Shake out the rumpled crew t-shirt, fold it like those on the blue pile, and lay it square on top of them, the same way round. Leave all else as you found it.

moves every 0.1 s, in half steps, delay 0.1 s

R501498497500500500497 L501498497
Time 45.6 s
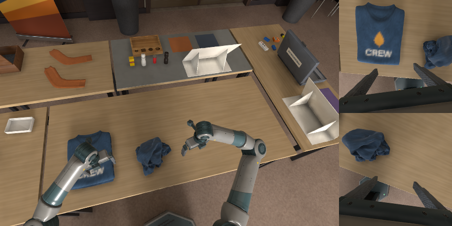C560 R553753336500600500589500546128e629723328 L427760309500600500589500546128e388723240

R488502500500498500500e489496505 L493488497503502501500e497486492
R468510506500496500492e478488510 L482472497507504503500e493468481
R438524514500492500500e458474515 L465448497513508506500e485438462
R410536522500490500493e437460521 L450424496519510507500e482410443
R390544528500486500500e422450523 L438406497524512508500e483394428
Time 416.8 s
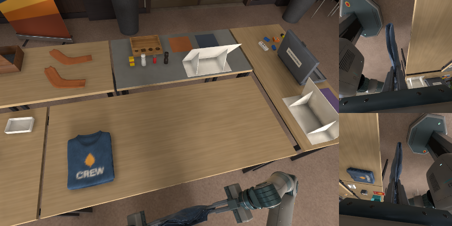C560 R555719258441579485526500403007e658723285 L509719246564574518473499596008e409725212

B536557498
B537559497
B538560497
B538562498
B539562498
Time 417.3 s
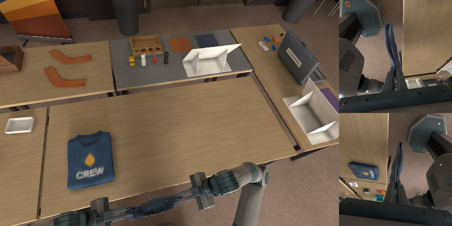C560 R520719269441579485525500403007e624723294 L474719257564574518474499597008e374725224

B539562497
B539562497
B538562498
B538560498
B537558498
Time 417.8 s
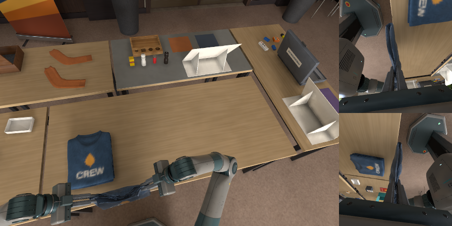C560 R483719281441579486524500403007e587723305 L437719270565574517475499597008e337725237

B535556498
B533554498
B532551497
B530547498
B527543498
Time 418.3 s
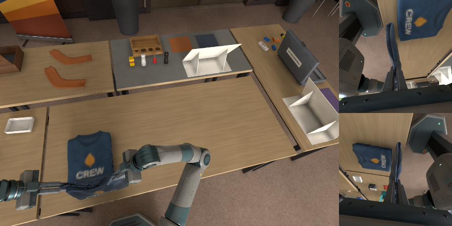C560 R451719291441579486523500403007e554723315 L405719280565574517476499597008e304725249

B524539498
B522535499
B519530499
B516526499
B513521499
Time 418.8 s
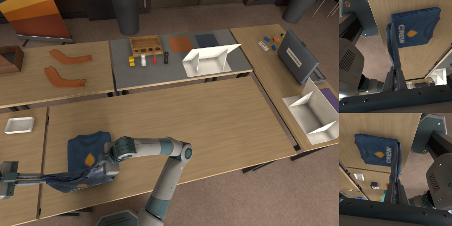C560 R430719299441579486523500403007e532723322 L384719288565574516476499597008e281725257

B509515499
B506509500
B503504500
hold
hold
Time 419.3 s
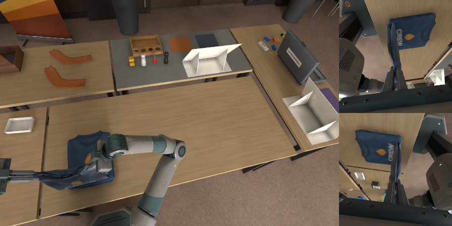C560 R423719301441579487523500403007e524723325 L377719290565574516477499597008e273725261

hold
hold
hold
hold
hold
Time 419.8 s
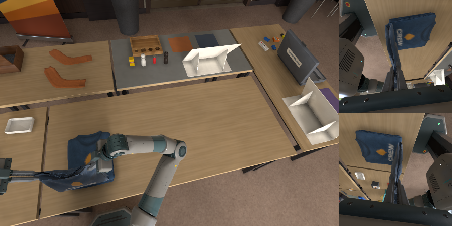C560 R424719301441579487523500403007e524723324 L378719290565574516477499597008e273725261

hold
hold
hold
hold
R504504495 L503504493
R507510493 L505510490
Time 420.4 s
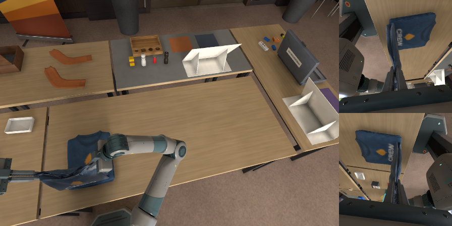C560 R424719301441579487523500403007e524723324 L378719290565574516477499597008e273725261

R511518491 L508520483
R515524490 L510530479
R512530490498498501500 L510536482499500498500
R509536492 L509540485
R504542495497498499500 L504542491
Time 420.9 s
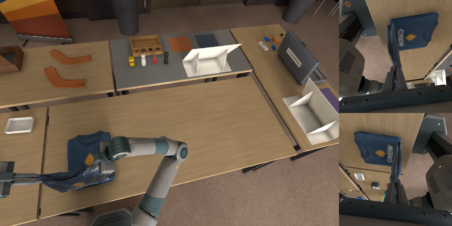C560 R426723300440579487523500403007e527726323 L379723288565574516476499597008e272727259

R502542499494500499500 L502544496496500498500
R499540506 L500540507494500499500
R496536517492500498500 L496536517492500498500
R496532527491500496500 L495530525489500498500
R494528532489500498500 L493528530489500498500
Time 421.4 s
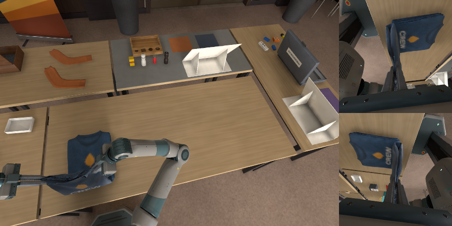C560 R426731300441579484523498403007e529733323 L379732288566574514476502597008e271734258

R493524533489500498500 L493528533489500498500
R493524533489500498500 L493528533492500498500
R492524531492500498500 L492526531492500498500
R492526531492502498500 L492526531492498498500
R492526531493502497500 L492526531492498498500
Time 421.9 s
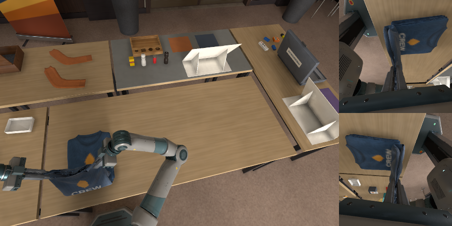C560 R424737307442579478523490403007e528738323 L378738295567574509477509597008e272739259

R493526533493502497500 L492526531492498498500
R491526534493500497500 L492526531492500498500
R491526534492500498500 L492526531
R490526533492500498500 L493528533494500499500
R490528533 L493530533494500499500
